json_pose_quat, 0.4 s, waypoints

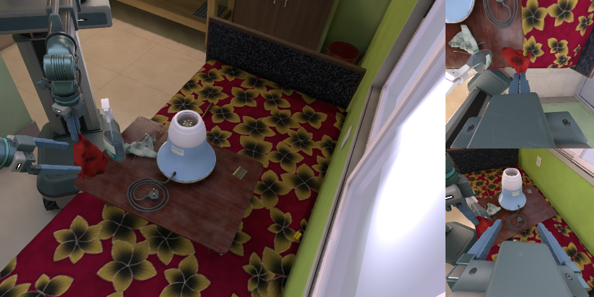R 842 123 572, -24 75 -62, 96 30 -1, 80. L 680 127 482, 3 -6 -100, 78 -62 7, 2. Camera 1436 264 1245, -60 28 -75, 31 94 10
{"right": {"position": [0.842, 0.123, 0.572], "rotation": [0.353, -0.536, -0.723, -0.256], "gripper": 0.080}, "left": {"position": [0.680, 0.127, 0.482], "rotation": [0.037, 0.901, 0.433, 0.001], "gripper": 0.002}}

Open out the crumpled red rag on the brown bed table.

{"left": {"position": [0.689, 0.168, 0.491], "rotation": [0.140, 0.785, 0.603, -0.018], "gripper": 0.000}}
